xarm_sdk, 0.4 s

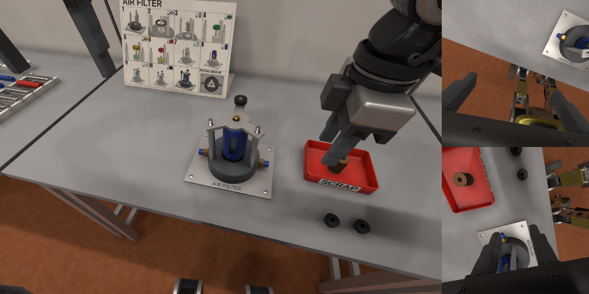R 328 -153 194, 0 0 -100, -98 18 0, 42. L 331 230 314, 0 0 -100, 0 -100 0, 110. Base. Head 5 50. Camera 117 7 427, 64 6 -77, 9 -100 0
right.set_servo_cartesian([327.7, -152.9, 193.6, -179.9, 0.2, -100.5])
right.set_gripper_position(322)
left.set_servo_cartesian([331.4, 229.5, 313.6, 179.9, 0.0, 0.0])
left.set_gripper_position(850)
base.move(0.0, 0.0, 0.0)
head.move(4.9, 50.0)

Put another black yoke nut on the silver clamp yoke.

right.set_servo_cartesian([313.1, -179.4, 179.0, -179.8, 0.4, -84.5])
left.set_servo_cartesian([331.4, 229.5, 313.9, 179.9, 0.0, 0.0])
head.move(4.9, 49.9)
